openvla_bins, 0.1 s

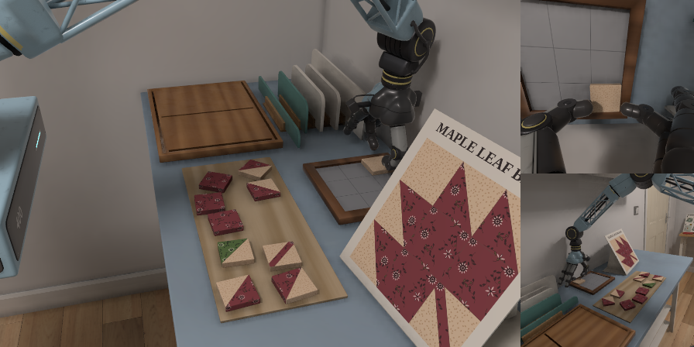R 268 -41 1110, -4 80 60, -26 -58 77, 43, tips 0 -35 158, 30 111 167, 0 31 160, -30 111 168. Camera 598, 1 -85 -53

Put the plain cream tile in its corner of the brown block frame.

128 128 128 128 128 128 65 128 128 128 128 128 128 128 128 128 128 128 128
